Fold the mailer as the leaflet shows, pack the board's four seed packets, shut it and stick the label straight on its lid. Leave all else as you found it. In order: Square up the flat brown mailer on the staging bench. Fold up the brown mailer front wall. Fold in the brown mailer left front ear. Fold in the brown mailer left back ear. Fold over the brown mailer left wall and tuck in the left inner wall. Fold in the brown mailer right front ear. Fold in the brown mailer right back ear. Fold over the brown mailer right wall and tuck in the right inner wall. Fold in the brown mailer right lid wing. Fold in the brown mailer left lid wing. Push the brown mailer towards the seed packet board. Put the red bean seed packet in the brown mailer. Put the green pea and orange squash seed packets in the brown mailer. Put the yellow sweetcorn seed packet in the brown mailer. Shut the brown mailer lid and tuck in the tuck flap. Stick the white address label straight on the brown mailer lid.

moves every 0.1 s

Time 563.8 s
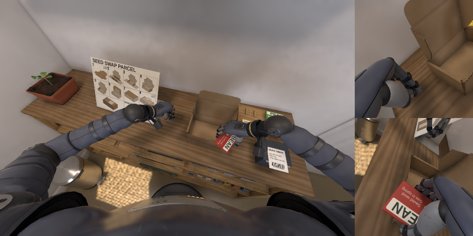C556 R561636309504600498419505558057t516509625i521587625m504575625r487576622l472584609e634588238 L498633338529595508439525425000t512450621i521453624m505447625r487450621l472447609e398600278 E500556

R473500508501510500500
R480500509501512500500
R485501509501514500500
R488501509500514500500
R488501509500514500500m500496499l501499500
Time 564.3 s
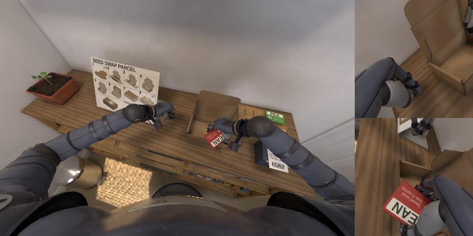C556 R551637314504600497435505576057t516509625i521587625m504575625r487576622l472584609e624602244 L498633338529595508439525425000t512450621i521453624m505447625r487450621l472447609e398600278 E500556

R488500510501514499500
R488501510501514499500
R488501511500514500500
R489501510500514500500
R493501509501514499500
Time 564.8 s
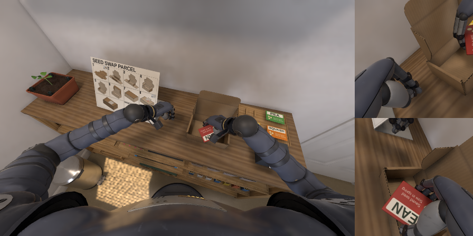C556 R545637320504600497458504591056t516509625i521587625m504574625r487576622l473584609e612613249 L498633338529595508439525425000t512450621i521453624m505447625r487450621l472447609e398600278 E500556

R498502509501514499500
R501503508501514500500
R502503508501514500500
R502504508501514499500
R502503509501514499500
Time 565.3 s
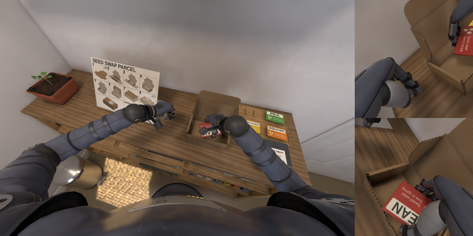C556 R546639324504600497484503599056t516509625i521587625m504574625r487576622l473584609e604619250 L498633338529595508439525425000t512450621i521453624m505447625r487450621l472447609e398600278 E500556

R501503509501514499500
R501503508501514499500
R501503508501514500500t501513499l499499500
R502504509501514500500
R502508508501514499500
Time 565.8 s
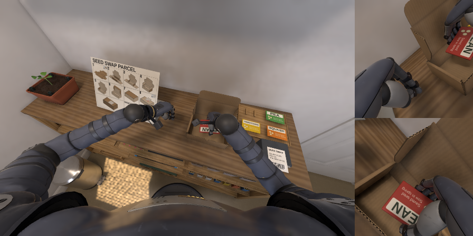C556 R547641329504600498511502599056t516509625i521587625m504574625r487576622l472583609e595623252 L498633338529595508439525425000t512450621i521453624m505447625r487450621l472447609e398600278 E500556

R501514506501514499500
R501520505500514500500l500498500
R501524504500512500500
R500528502
R500529500500502500500
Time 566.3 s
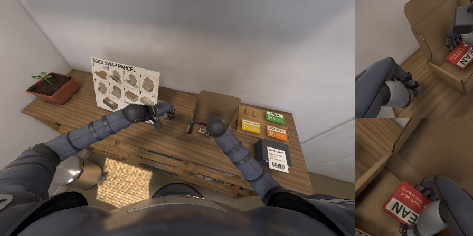C556 R547654331504600497530502595056t516509625i521587625m504574625r487576622l472582609e589626249 L498633338529595508439525425000t512450621i521453624m505447625r487450621l472447609e398600278 E500556

R500519500
hold
R500500500
Rm500497499l501498500
Rt500510499i500496500m500498499
Rt500503500i500498500m500499500l500499500
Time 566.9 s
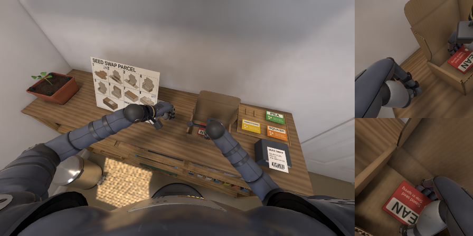C556 R547657331504600497530502595056t516509625i521587625m504574624r487576622l472581609e588627248 L498633338529595508439525425000t512450621i521453624m505447625r487450621l472447609e398600278 E500556

Rt500499500i500501500m500501500r500501500l500501500
Rt500498500i500502500m500503500r500503500l500502500
Rt500497500i500504500m500504500r500504500l500502500
Rt500496500i500504500m500505500r500505500l500505500
Rt499489500i500511500m500519501r500518500l500511499
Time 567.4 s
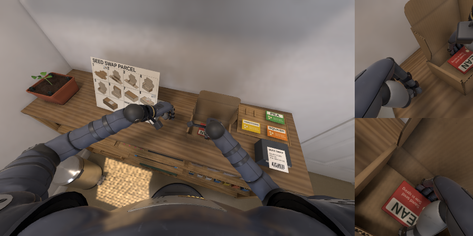C556 R547657331504600497530502595066t517504625i521592625m504579625r487581622l472586609e588627248 L498633338529595508439525425000t512450621i521453624m505447625r487450621l472447609e398600278 E500556

Rt499489500i500510501m500520501r500517500l501512498
Rt499493500i500506500r500514500
Ri500499500l500505498
hold
Rt500501500
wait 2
R500499500
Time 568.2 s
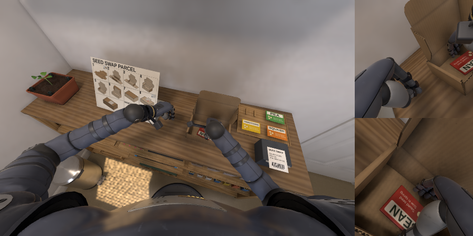C556 R547657331504600497530501595087t515496625i521598626m504598626r487598622l472599605e588627248 L498633338529595508439525425000t512450621i521453624m505447625r487450621l472447609e398600278 E500556

R500496500 L500501500
R500492500e502493501 Le501496498
R500488500e502487501 Le501492497
R500486500e501483500 Le502489496
R500484499e500482499 Le502489495
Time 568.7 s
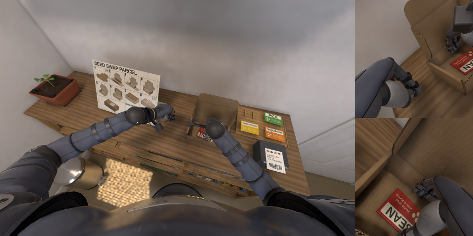C556 R547657331504600497530501595087t515496625i521598626m504598626r487598622l472599605e589628248 L498639338529595508439525425000t512450621i521453624m505447625r487450621l472447609e398603277 E500556

R500482500e500481499 Le503488495
R500481500e500481500 Le503487495
R500481500e500481500 Le503487495
R500482500e500482500 Le503488496
R501484500e500483500 Le503488496
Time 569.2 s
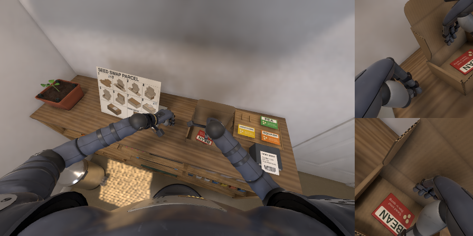C556 R547657331504600497530501595087t515496625i521598626m504598626r487598622l472599605e589627248 L498649338529595508439525425000t512450621i521453624m505447625r487450621l472447609e400606275 E500556

R500486500e500486500 L500499500e502490497
R500490500e500490500 Le502493498
R500494500
R500497500
hold
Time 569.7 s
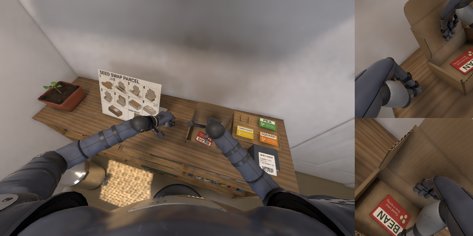C556 R547657331504600497530502595087t515496625i521598626m504598626r487598622l472599605e589627248 L498652338529595508439525425000t512450621i521453624m505447625r487450621l472447609e401606274 E500556

R500499500 L500499500
hold
hold
R504499484500495502500
R508498468499490504500
R513498463498489504500
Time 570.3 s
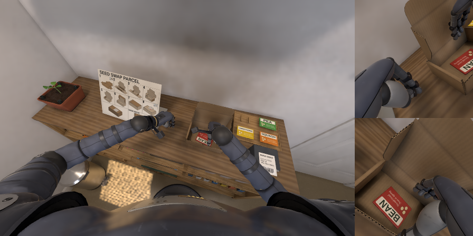C556 R550656322500600497521503598087t515496625i521598626m504598626r487598622l472599605e595625242 L498652338529595508439525425000t512450621i521453624m505447625r487450621l472447609e401606274 E500556

R517499465498489503500e536480470
R521500468498490502500
R525500472498492501500
R530500479499495500500
R535499485499497500500
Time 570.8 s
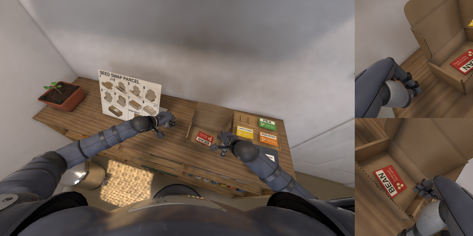C556 R563656308499600494506506600087t515496625i521598626m504598626r487598622l472599605e614612226 L498653338529595508439525425000t512450621i521453624m505447625r487450621l472447609e401606274 E500556

R537499488499498500500
R538499489e533459486
R538499489500499500500
R537498491
R537496497501500500500
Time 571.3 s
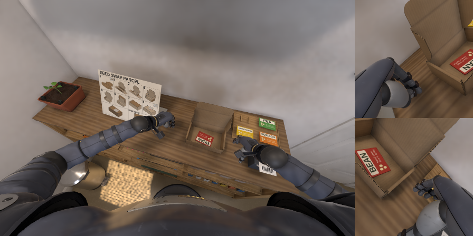C556 R584655302499600494504506600087t515496625i521598626m504598626r487598622l472599605e631590219 L498653338529595508439525425000t512450621i521453624m505447625r487450621l472447609e401606274 E500556

R538494502501501500500
R538493505501502500500
R538493507501503499500
R535496513501504499500
R532498520501504499500
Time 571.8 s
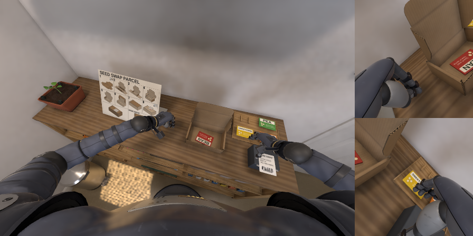C556 R604652307499600496509504600087t515496625i521598626m504598626r487598622l472599605e638574218 L498653338529595508439525425000t512450621i521453624m505447625r487450621l472447609e401606274 E500556

R531499523501504499500
R531500524501505500500e505491516
R531500523502505500500
R531500523502505499500t500499500m500501500
R529502523501505499500
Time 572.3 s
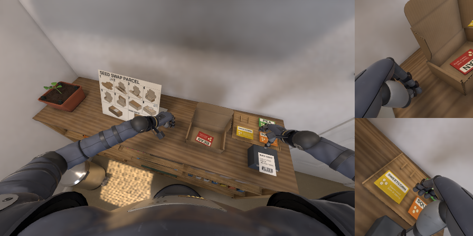C556 R621653320499600499518502598088t515495625i521598626m504598626r487598622l472599605e640570226 L498653338529595508439525425000t512450621i521453624m505447625r487450621l472447609e401607274 E500556

R528503525501504499500i500501500m500501500r500501500l500501500
R527506526501504500500
R526508528500505500500t500499500i500501500m500501500r500502500l500501499
R525509528500505499500
R525508527500505499500t500499500i500501500m500502500l499503499
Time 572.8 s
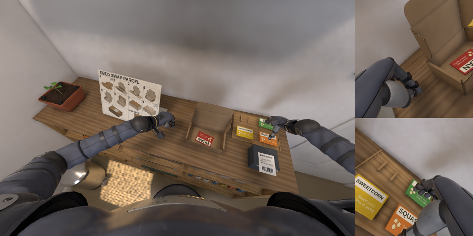C556 R635657334500600498526502597091t515494625i521600625m504599626r487600622l473597606e638579235 L498653338529595508439525425000t512450621i521453624m505447625r487450621l472447609e401607274 E500556

R526508527500505499500
R526507528501504499500t500499500i500501500r500501499
R525507528501504499500
R524507526500504499500r500501500
R514505516500503499500
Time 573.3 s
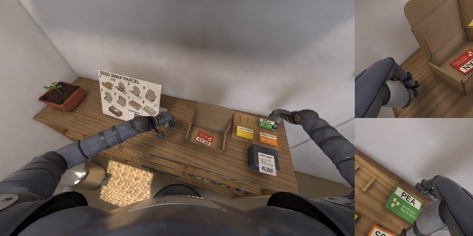C556 R649661349500600498533502594093t515493625i521601625m504601626r487602622l472600604e631591249 L498653338529595508439525425000t512450621i521453624m505447625r487450621l472447609e401607274 E500556

hold
hold
hold
hold
hold
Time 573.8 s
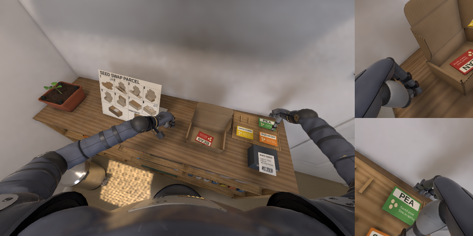C556 R649661349501600499534501594093t515493625i521601625m504601626r487602622l472600604e630592250 L498653338529595508439525425000t512450621i521453624m505447625r487450621l472447609e401607274 E500556

R503509506r500499500
R506518510t500504501i500497501m500499500r500498500l500499501
R506521511t500502500i500498500
R506520511500501499500t500503501
R504520507t500508502i500496501m500498500
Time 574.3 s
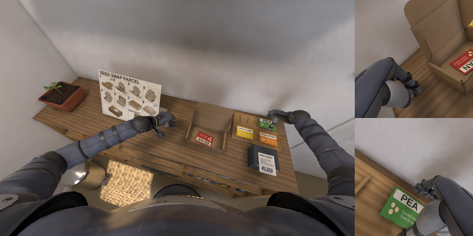C556 R652671354501600498535501594088t515496625i521599626m504600626r487600622l472598606e625596258 L498653338529595508439525425000t512450621i521453624m505447625r487450621l472447609e401607274 E500556

R501518503500500499500t500501500i500501500m500499500
R500513501t500505501i500498501m500498500
R500508500t500509501i500496501m500497500
Rt500511501i500494501
R500501500
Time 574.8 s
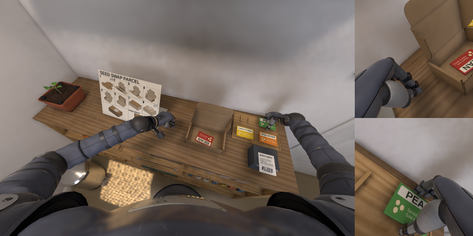C556 R652676354502600498535501594072t515508627i521593627m504596626r487600622l472598606e621599261 L498653338529595508439525425000t512450621i521453624m505447625r487450621l472447609e401607274 E500556

Rt500488497i500505498m500503500
Rt500484497i500507498
Ri500507498m500496499r500496500l500496502
Rt500495499m500496500l500495502
Ri500501500m500495500r500496500
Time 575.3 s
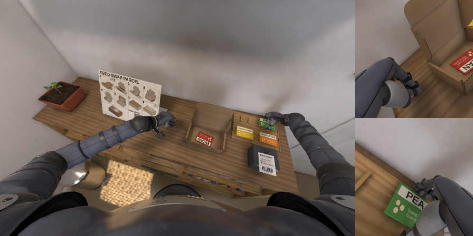C556 R652676355502600498535501594089t515493624i521601625m504594625r487596622l472594608e621599261 L498653338529595508439525425000t512450621i521453624m505447625r487450621l472447609e401607274 E500556

Rt500501500m500495500r500496500l500496501
Rm500495500r500496500l500491501
Rm500495500r500496500l500491501
Rm500495500r500495500l500493501
Rm500495500r500495500l500494500
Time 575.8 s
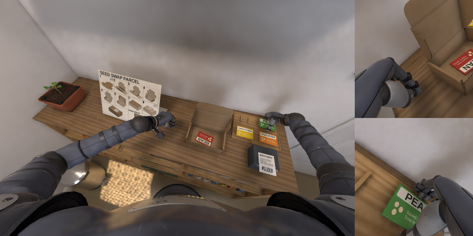C556 R652676355502600498535501594085t515494624i521601625m504587625r487590622l472583609e621599261 L498653338529595508439525425000t512450621i521453624m505447625r487450621l472447609e401607274 E500556

Rm500495500r500495500l500494500
Rm500495500r500495500l500495500
Rm500495500r500495500l500494500
Rm500495500r500495500l500494500
Rm500495500r500495500l500495500
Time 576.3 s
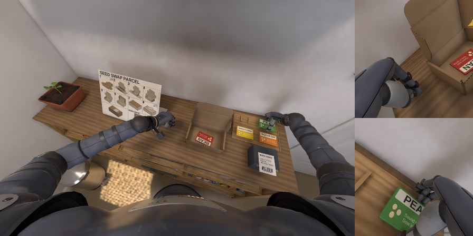C556 R652676355502600498535501594081t515494624i521601625m504580625r487582622l472573609e621599261 L498653338529595508439525425000t512450621i521453624m505447625r487450621l472447609e401607274 E500556

Rm500495500r500495500l500495500
Rt500502500i500499500m499500500r500499500l500499501
Rt500508502i500496501m500500499r500505500l500515500
Rt500514502i500494501m500498499r500505500
Rt500516502i500492502m501495499
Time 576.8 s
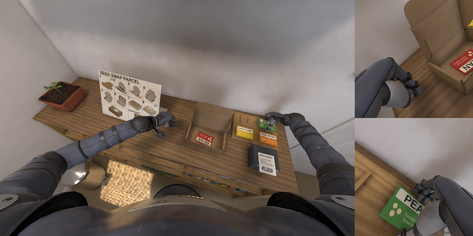C556 R652676355502600498535501594075t516498625i521596626m504581625r487584622l472585609e621599261 L498653338529595508439525425000t512450621i521453624m505447625r487450621l472447609e401607274 E500556

Rt499512501m500493499
hold
Rt499509501m500491499
R500499500
R500495500
R500490499
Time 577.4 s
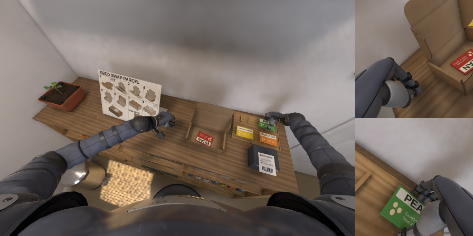C556 R652675355502600498535501594072t516500625i521591627m503582626r487584622l472586609e622599261 L498653338529595508439525425000t512450621i521453624m505447625r487450621l472447609e401607274 E500556

R500488498
R499487497
R499487497
R500488498t498509501m501491498
R499493499
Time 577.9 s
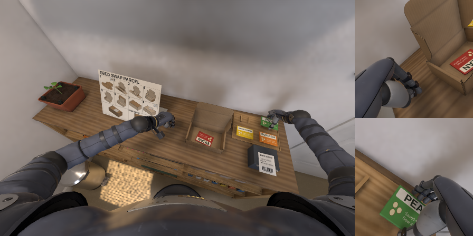C556 R652668354502600498535501594072t516500625i521591627m504582626r487584622l472586609e625596257 L498653338529595508439525425000t512450621i521453624m505447625r487450621l472447609e401607274 E500556

hold
hold
R497501490
R493502480500499500500
R492503476
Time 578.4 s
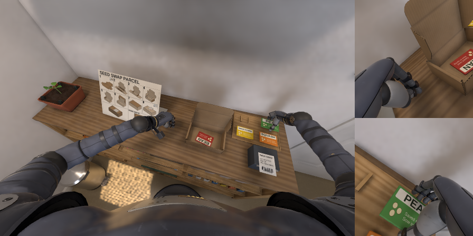C556 R650668349502600498534501594072t515499625i521591627m504581626r487584622l472586609e627595252 L498653338529595508439525425000t512450621i521453624m505447625r487450621l472447609e401607273 E500556

R492502476500499500500
R491502477
R491502478500499500500
R491502478500498501500
R491502477t499507501m500494499
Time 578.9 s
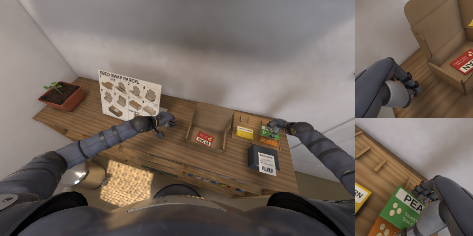C556 R646670337502600499532501595072t515499625i521591627m504581626r487584622l472586609e632591240 L498653338529595508439525425000t512450621i521453624m505447625r487450621l472447609e401607274 E500556

R492502476500499500500t500502500m500498500
R493504478t500499500i500501500m500501500r500501500l500501500
R495510488t500498500i500502500m500502500r500503500l500502500
R498515498t500497500i500504500m500503500r500504500
R500514501i500501500l501500500
